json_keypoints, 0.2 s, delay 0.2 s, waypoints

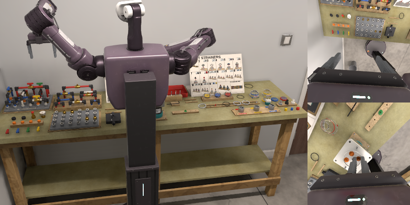R 395 -178 166, 0 0 -100, -71 -71 0, 13. L 314 466 497, 0 0 -100, 0 -100 0, 110. Base. Camera -1292 133 1064, 86 -14 -49, -16 -99 0
{"right": {"points": [395.0, -178.1, 286.3, 406.7, -166.5, 166.3, 383.7, -189.5, 166.3]}, "left": {"points": [314.6, 466.3, 616.6, 314.3, 401.1, 496.7, 314.3, 531.1, 496.5]}, "base": [0.0, 0.0, 0.000]}

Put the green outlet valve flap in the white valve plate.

{"right": {"points": [398.1, -187.4, 326.2, 415.5, -173.8, 206.6, 391.5, -205.2, 206.0]}, "left": {"points": [314.0, 465.9, 615.9, 313.8, 400.8, 496.0, 313.8, 530.8, 495.9]}, "base": [-0.1, 0.0, 0.000]}
